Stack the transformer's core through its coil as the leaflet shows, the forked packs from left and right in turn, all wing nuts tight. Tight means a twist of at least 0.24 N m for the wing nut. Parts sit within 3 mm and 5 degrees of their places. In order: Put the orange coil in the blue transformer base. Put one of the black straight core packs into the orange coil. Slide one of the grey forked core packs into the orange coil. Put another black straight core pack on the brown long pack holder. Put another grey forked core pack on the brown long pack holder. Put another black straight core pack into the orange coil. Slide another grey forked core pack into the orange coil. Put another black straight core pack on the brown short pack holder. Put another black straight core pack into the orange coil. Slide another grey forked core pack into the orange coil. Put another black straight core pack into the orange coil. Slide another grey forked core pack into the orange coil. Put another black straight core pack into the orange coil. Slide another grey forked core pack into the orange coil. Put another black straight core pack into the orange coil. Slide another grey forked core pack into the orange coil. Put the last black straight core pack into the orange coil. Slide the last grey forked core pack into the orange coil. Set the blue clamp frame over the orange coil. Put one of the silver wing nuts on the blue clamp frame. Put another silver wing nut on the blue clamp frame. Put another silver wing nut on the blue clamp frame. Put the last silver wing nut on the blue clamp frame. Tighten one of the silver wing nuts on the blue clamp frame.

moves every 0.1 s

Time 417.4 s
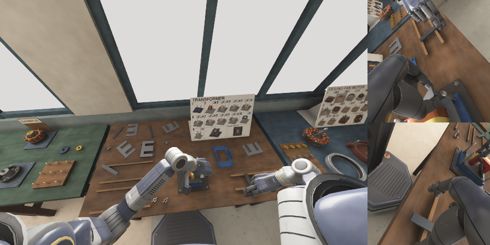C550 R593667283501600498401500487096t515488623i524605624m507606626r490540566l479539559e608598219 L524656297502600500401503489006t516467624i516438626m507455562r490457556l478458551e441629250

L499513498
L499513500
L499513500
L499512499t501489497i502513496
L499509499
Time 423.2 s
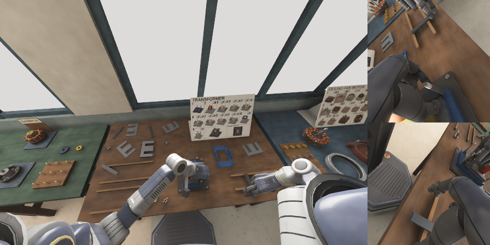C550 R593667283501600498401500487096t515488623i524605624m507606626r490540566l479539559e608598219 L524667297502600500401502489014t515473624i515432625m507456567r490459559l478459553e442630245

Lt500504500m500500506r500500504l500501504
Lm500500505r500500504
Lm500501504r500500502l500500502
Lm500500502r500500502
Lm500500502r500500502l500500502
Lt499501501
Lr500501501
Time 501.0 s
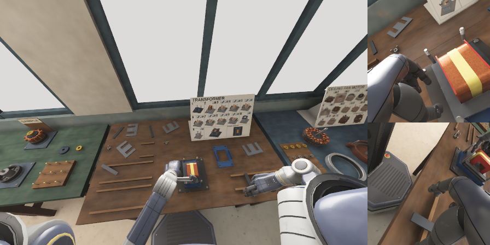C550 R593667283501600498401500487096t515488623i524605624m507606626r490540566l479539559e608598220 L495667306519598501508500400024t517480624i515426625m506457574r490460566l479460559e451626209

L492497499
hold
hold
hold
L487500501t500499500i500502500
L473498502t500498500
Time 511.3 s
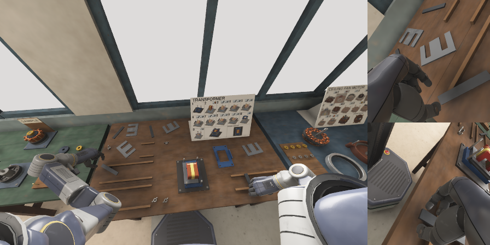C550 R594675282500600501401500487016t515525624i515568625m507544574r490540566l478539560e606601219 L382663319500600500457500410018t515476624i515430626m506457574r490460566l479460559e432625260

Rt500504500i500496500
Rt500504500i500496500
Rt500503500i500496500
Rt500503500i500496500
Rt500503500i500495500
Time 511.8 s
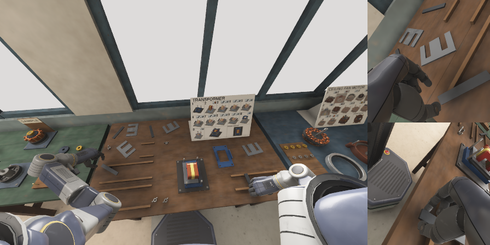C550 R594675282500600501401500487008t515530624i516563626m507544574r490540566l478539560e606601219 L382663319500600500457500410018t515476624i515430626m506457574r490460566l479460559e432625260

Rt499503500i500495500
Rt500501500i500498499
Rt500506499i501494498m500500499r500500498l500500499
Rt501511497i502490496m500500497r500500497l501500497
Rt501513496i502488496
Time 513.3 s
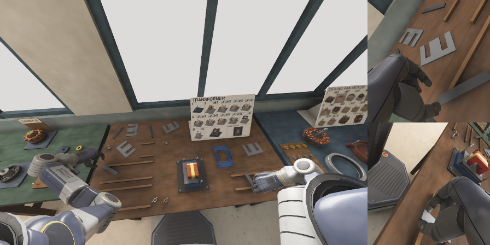C550 R594665284500600501401500487006t515532624i516560625m507544564r490541557l479541552e608598219 L382663319500600500457500410018t515476624i515430626m506457574r490460566l479460559e432625260

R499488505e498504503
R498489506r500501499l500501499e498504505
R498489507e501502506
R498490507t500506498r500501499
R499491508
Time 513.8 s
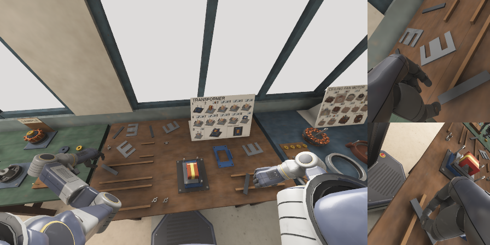C550 R593659288500600501401500487000t516540622i517552623m507545563r490542556l478542551e608600221 L382663319500600500457500410018t515476624i515430626m506457574r490460566l479460559e432625260

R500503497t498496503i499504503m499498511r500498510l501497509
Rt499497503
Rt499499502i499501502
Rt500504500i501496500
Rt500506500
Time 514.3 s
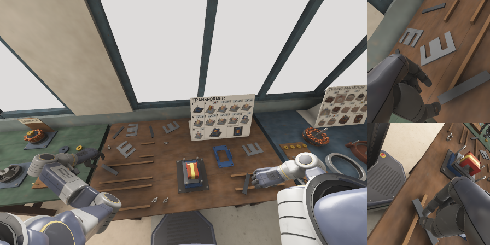C550 R593660287500600501401500487000t515539624i517553626m506543574r490540566l479539560e607600221 L382663319500600500457500410018t515476624i515430626m506457574r490460566l479460559e432625260

R500501500500501500500t500495500i500504500
R499503502500505500500t500485500i498517500
R498504504500509500500i498516500
R496505505500513500500i499511500
R495506506500516501500
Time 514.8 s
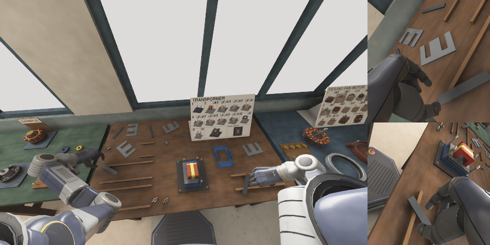C550 R592662290500600500400500503015t515526625i515568626m506543574r490540566l479539560e605602219 L382663319500600500457500410018t515476624i515430626m506457574r490460566l479460559e432625260

R495507507500517501500
R496507507500517500500
R495507506500517500500
R495507506500517500500
R495507507500517500500
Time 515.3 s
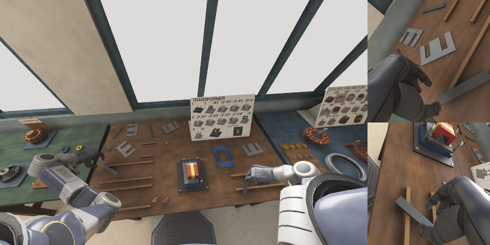C550 R589665294499600500406499535016t515525624i515569626m506543574r490540566l479539560e597607215 L382663319500600500457500410018t515476624i515430626m506457574r490460566l479460559e432625260

R495508507500515501500
R497511504500511500500
R498514502500506500500
R499512501
R500508500
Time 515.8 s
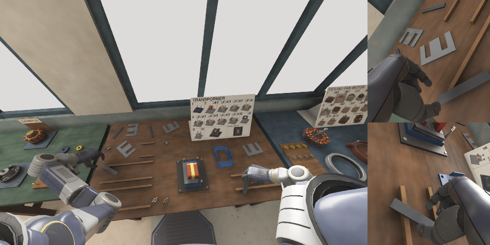C550 R588671296498600500412499548016t515525624i515569626m506543574r490540566l479539560e592611214 L383663319500600500457500410018t515476624i515430626m506457574r490460566l479460559e432625260

R501505499
L500501499
hold
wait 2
R500502499
R500503499
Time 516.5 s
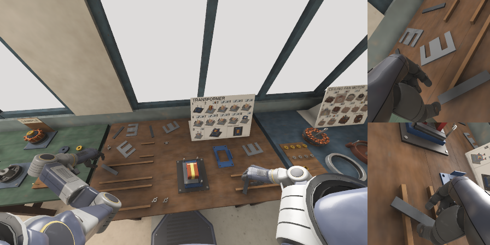C550 R588672296498600500412499548016t515525624i515569626m506543574r490540566l479539560e592611215 L382663319500600500457500410018t515476624i515430626m506457574r490460566l479460559e432625260

R500505499
R500506499
R500506499501501500500
R500505498
R500505498
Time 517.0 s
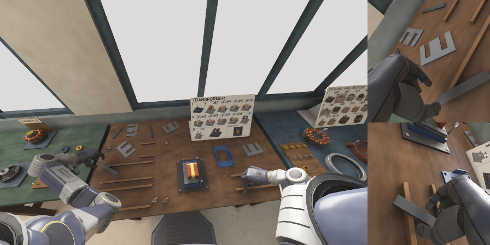C550 R588674296498600501413498549016t515525624i515569626m506543574r490540566l479539560e591612214 L382663319500600500457500410018t515476624i515430626m506457574r490460566l479460559e432625259

R500505499
hold
R500502499
R500502499
hold
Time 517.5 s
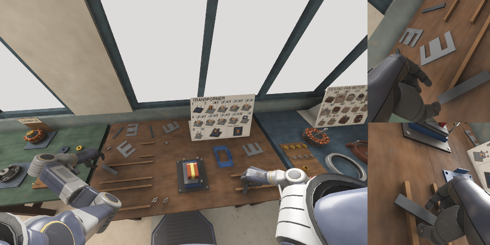C550 R588675296498600501413498549016t515525624i515569626m506543574r490540566l479539560e590612215 L382663319500600500457500410018t515476624i515430626m506457574r490460566l479460559e432625259

hold
Rt500502500i500498500
Rt500506500i500494500
hold
Rt500505500i500494500
Rt500504500i500494500
Rt500500499i500493500
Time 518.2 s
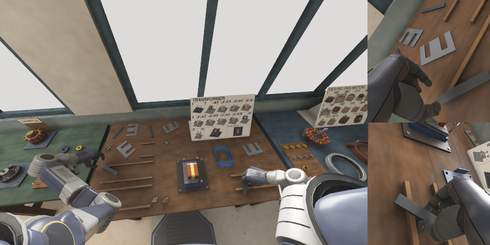C550 R588675296498600501413498549007t515531625i515562626m506543574r490540566l479539560e590612215 L382663319500600500457500410018t515476624i515430626m506457574r490460566l479460559e432625260

Rt500503499i500495499l500501499
Rt500508498i501492497m500500498r500500498l500501498
Rt501513497i502491496m500500497r500500497l501500497
Rl501500497
Rt501513497i502490497m500500497r500500497
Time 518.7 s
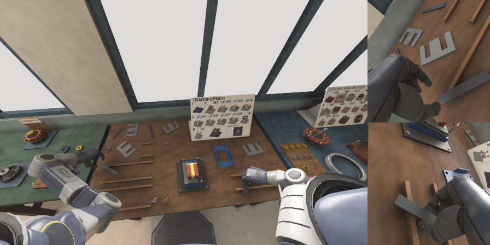C550 R588675296498600501413498549006t515531624i516561626m506544571r490540563l480539557e590612215 L382663319500600500457500410018t515476624i515430626m506457574r490460566l479460559e432625260

Rt501512497m500500497r500500497l500500497
Rt501511497i501489497m500500497
Rm500500497r500500497l500500498
R500500499500497499500m500500497l500501498
R501500499500493499500m500500497r500501497l500501498
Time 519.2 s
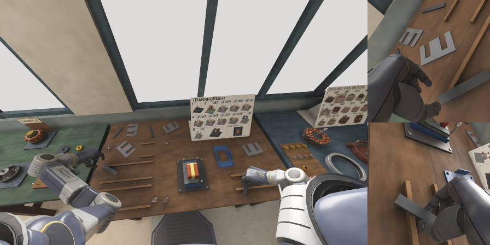C550 R588675296499600500411499546005t515532624i515561626m506544567r490540559l479540553e591612215 L382663319500600500457500410018t515476624i515430626m506457574r490460566l479460559e432625260

R502501499500489500500
R502501499500486500500m500500497l500501499
R502501499500484500500r499501498l500501499
R502501499500483500500
R502500499500483499500m500501499r500501499l500501499
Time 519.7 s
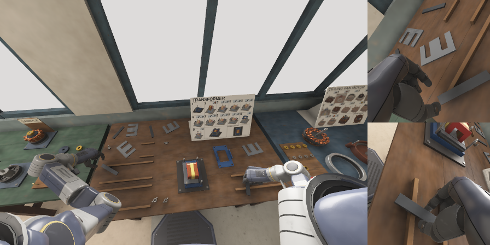C550 R589675296499600500402499519006t515532624i515561626m506544564r490541556l479541551e598610221 L382663319500600500457500410018t515476624i515430626m506457574r490460566l479460559e432625259

R502500499500484499500
R502501498500485500500m500501499r500502499
R501501498500486500500
R501500499500488500500
R501500499500492500500
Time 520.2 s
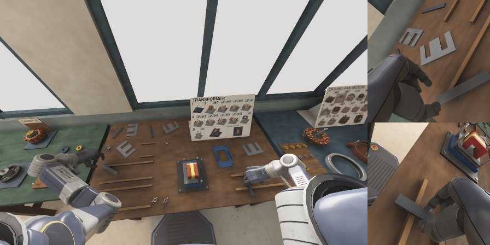C550 R590675295500600500400500493006t515532624i515561626m506545563r490543556l478542551e604607228 L382663319500600500457500410018t515476624i515430626m506457574r490460566l479460559e432625259

R501500499500496500500
R500500499500498500500
hold
hold
hold
Rt500505499i501495499
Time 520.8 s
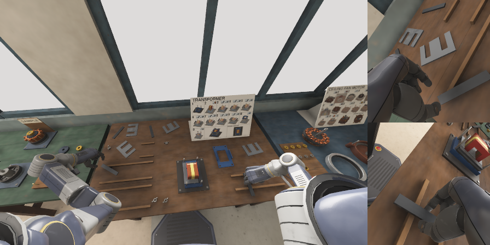C550 R590675295500600500400500490006t515532624i515561626m506545563r490543556l478542551e605606229 L382663319500600500457500410018t515476624i515430626m506457574r490460566l479460559e432625259

Rt500499500i500501500
Rt500498500i500501500
Rt500497500i499503500
Rt500496500i499503500
Rt500494500i499507500m500499503r500498502l500499502
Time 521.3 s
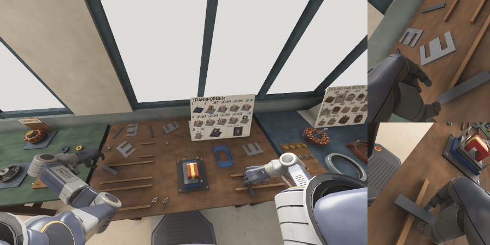C550 R590675295500600500400500490012t515528625i515565626m506545563r490543556l478542551e605606229 L382663319500600500457500410018t515476624i515430626m506457574r490460566l479460559e432625259

R500501499t500496500i500505499m500499504r500499504l500499503
Rm500499508r500498507l501498506
Rl500499504
Rr500500504l500500503
Rm500500502r500500502l500500502
Ri500499500m500500502r500500502
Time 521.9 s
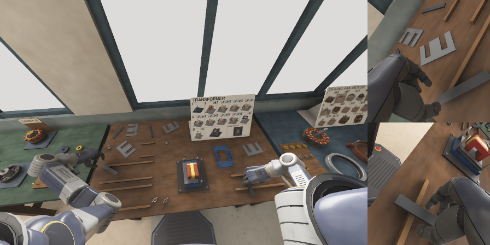C550 R590675295500600500400500490017t515524625i515570625m506543571r490541564l478540558e605606229 L382663319500600500457500410018t515476624i515430626m506457574r490460566l479460559e432625259

Rm500500502
Rm500500502r500500502l500500501
Ri500501500m500500502r500499501
R500498499r500499501l500499501
R500493499
R500491495
R500494488
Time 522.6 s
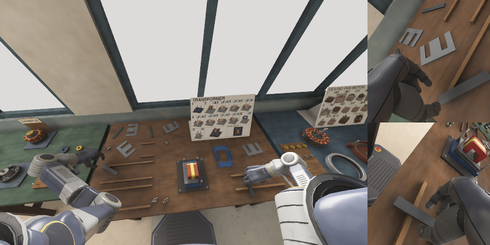C550 R590673294500600500400500490017t515524625i515570625m506543574r490540566l478539559e605606228 L382663319500600500457500410018t515476624i515430626m506457574r490460566l479460559e432625259

R501497483
R502499482i500499500
R502500482
R501501483500501499500
R500501486
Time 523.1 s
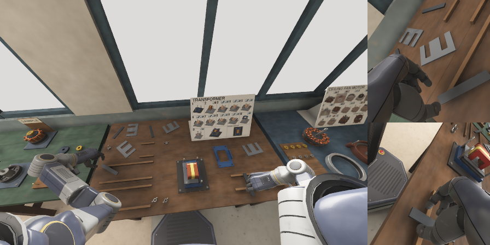C550 R591671286500600500400500491017t515524625i515570625m506543574r490540566l478539559e603605220 L382663319500600500457500410018t515476624i515430626m506457574r490460566l479460559e432625260

R500501490500500500500
R501500494
hold
R500501499
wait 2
R500502499
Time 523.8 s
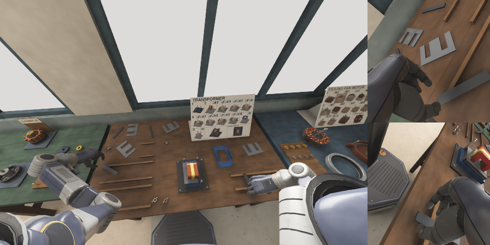C550 R591671283500600500400500491017t515524625i515570625m506543574r490540566l478539559e602604217 L382663319500600500457500410018t515476624i515430626m506457574r490460566l479460559e432625260

R500504499
R501505500
R501506500
R501506500
R500506500
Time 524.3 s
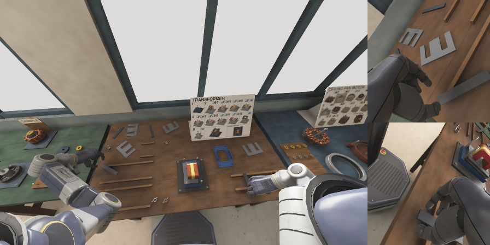C550 R591674283500600500400500491017t515524625i515570625m506543574r490540566l478539559e602605218 L382663319500600500457500410018t515476624i515430626m506457574r490460566l479460559e432625260

R499506500e502499501
R499505499
R500503499
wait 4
R500500499
hold
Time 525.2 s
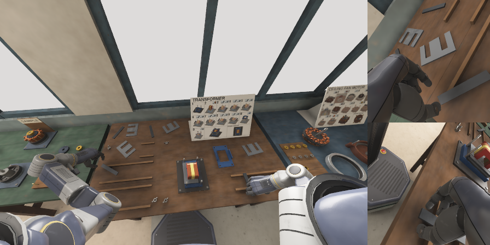C550 R591675283500600500400500491017t515524625i515570625m506543574r490540566l478539559e602605218 L382663319500600500457500410018t515476624i515430626m506457574r490460566l479460559e432625260

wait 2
Rt500506500i500495500
hold
R500501499t500506500i500495500
Rt500505500i500495500
Rt500505500i500495500
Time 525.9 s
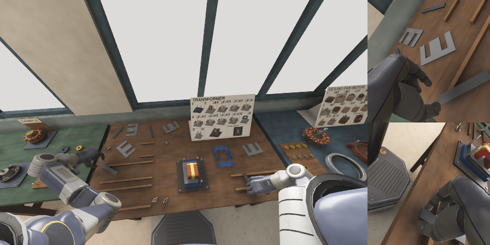C550 R591675283500600500400500491008t515531625i515564626m506543574r490540566l478539559e602605218 L382663319500600500457500410018t515476624i515430626m506457574r490460566l479460559e432625260

Rt500505500i500494500
R500501499t500504499i500496499
Rt501508497i502492497m500500498r500500498l501500499
Rt501513495i502487495m500500497r500500497l501501497
Rt501514495m500500497
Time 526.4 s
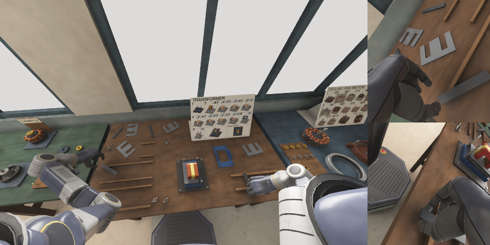C550 R591675283500600500400500491005t515532624i516562625m507543572r490540564l479539558e602605218 L382663319500600500457500410018t515476624i515430626m506457574r490460566l479460559e432625260

Rm500500497r500500497l501500497
Rm500500497r500500497l500500498
Ri502487496m500500497l500500498
Rm500500497r500500497l500500498
hold
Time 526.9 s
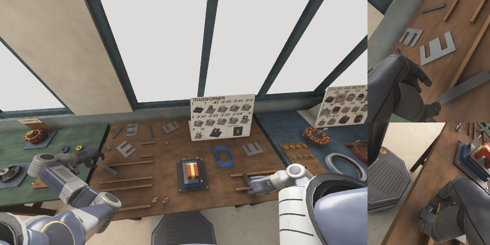C550 R591675283500600500400500491005t515533624i515562625m507544568r490540560l479540554e602605218 L382663319500600500457500410018t515476624i515430626m506457574r490460566l479460559e432625260

R500500499m500500497r500501497l500501498
R500498499
R500495499m500500497l500501498
R500493500r500501499l500501499
R500492500
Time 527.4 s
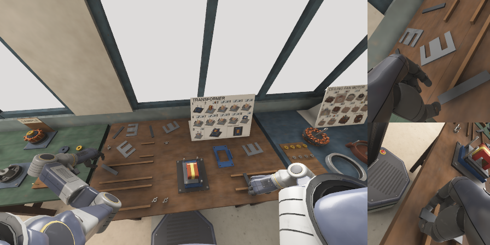C550 R591673283500600500400500491005t515533624i515562625m507544564r490541557l479541551e602604218 L382663319500600500457500410018t515476624i515430626m506457574r490460566l479460559e432625260

R500491501m500501499r499501499l500501499
R500493500
R500497500
Rr500502499
hold
hold
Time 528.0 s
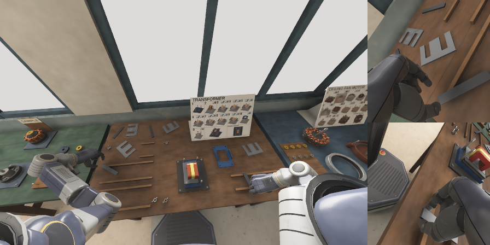C550 R591670284500600500400500491005t515533624i515562625m507545563r490543556l478542551e603603218 L382663319500600500457500410018t515476624i515430626m506457574r490460566l479460559e432625260

R500497499
R500494500
R500491501
R499490502
R499490503
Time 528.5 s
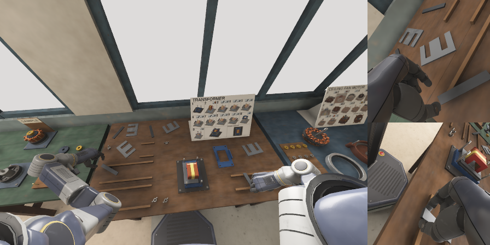C550 R591666285500600500400500491005t515533624i515562625m507545563r490543556l478542551e604602218 L382663319500600500457500410018t515476624i515430626m506457574r490460566l479460559e432625260

R500490504
R500490505
R499490505
R499491505
R499492506
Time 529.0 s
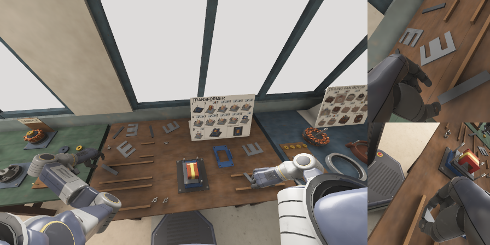C550 R591660288500600500400500491005t515533624i515562625m507545563r490543556l478542551e606601220 L382663319500600500457500410018t515476624i515430626m506457574r490460566l479460559e432625260

R498492506
R498491507
R499491507
R500492507
R500493508
